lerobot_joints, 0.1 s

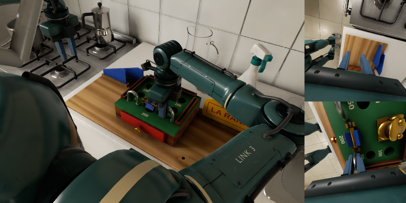R joints 83 23 -87 98 84 -91 -15, 440 -52 1016, -1 0 -100, 100 -1 -1, 10. L joints 116 68 -107 113 -79 92 -46, 404 314 1118, 0 0 -100, 100 0 0, 31. Torso joints 480. Base. Camera 18 -277 1515, 61 39 -69, 55 -83 2
{"right_j1.pos": 83.2, "right_j2.pos": 23.5, "right_j3.pos": -87.3, "right_j4.pos": 97.8, "right_j5.pos": 84.4, "right_j6.pos": -91.1, "right_j7.pos": -15.4, "right_grip.pos": 9, "left_j1.pos": 115.8, "left_j2.pos": 67.5, "left_j3.pos": -107.2, "left_j4.pos": 112.9, "left_j5.pos": -78.7, "left_j6.pos": 92.5, "left_j7.pos": -45.8, "left_grip.pos": 28, "t1.pos": 480.4, "forward.pos": 0.0, "left.pos": 0.0, "turn_left.pos": 0.0}

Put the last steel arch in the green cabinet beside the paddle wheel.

{"right_j1.pos": 83.0, "right_j2.pos": 23.4, "right_j3.pos": -87.4, "right_j4.pos": 97.6, "right_j5.pos": 84.1, "right_j6.pos": -90.9, "right_j7.pos": -15.5, "right_grip.pos": 0, "left_j1.pos": 115.7, "left_j2.pos": 67.5, "left_j3.pos": -107.2, "left_j4.pos": 112.8, "left_j5.pos": -78.7, "left_j6.pos": 92.5, "left_j7.pos": -45.8, "left_grip.pos": 28, "t1.pos": 480.4, "forward.pos": -0.1, "left.pos": 0.0, "turn_left.pos": 0.0}
